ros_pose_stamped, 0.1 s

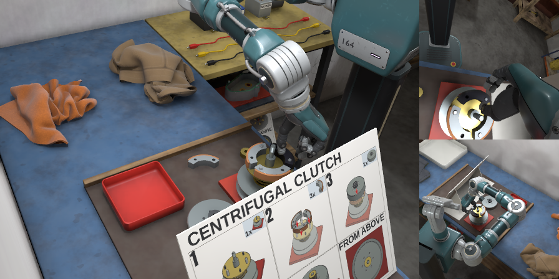R 420 77 147, 17 -12 -98, -79 58 -21, 28, tips 15 25 124, 24 69 125, 6 68 125, -10 40 66, -22 39 60. Base. Camera 1025 413 743, -54 -52 -66, -73 68 6
pose: {position: {x: 0.4202, y: 0.0769, z: 0.1472}, orientation: {x: -0.448, y: 0.888, z: -0.093, w: 0.047}}
gripper: {position: 0.0283}
thumb: {thumb_x: 0.0150, thumb_y: 0.0252, thumb_z: 0.1243}
index: {index_x: 0.0236, index_y: 0.0685, index_z: 0.1251}
middle: {middle_x: 0.0062, middle_y: 0.0683, middle_z: 0.1250}
ring: {ring_x: -0.0100, ring_y: 0.0402, ring_z: 0.0662}
little: {little_x: -0.0217, little_y: 0.0389, little_z: 0.0599}
base: {forward: 0.0000, left: 0.0000, turn_left: 0.000}

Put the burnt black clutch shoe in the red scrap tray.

pose: {position: {x: 0.4205, y: 0.0766, z: 0.1308}, orientation: {x: -0.448, y: 0.888, z: -0.093, w: 0.047}}
gripper: {position: 0.0280}
thumb: {thumb_x: 0.0150, thumb_y: 0.0266, thumb_z: 0.1243}
index: {index_x: 0.0236, index_y: 0.0676, index_z: 0.1251}
middle: {middle_x: 0.0062, middle_y: 0.0674, middle_z: 0.1250}
little: {little_x: -0.0215, little_y: 0.0389, little_z: 0.0600}
base: {forward: -0.0001, left: -0.0001, turn_left: 0.000}
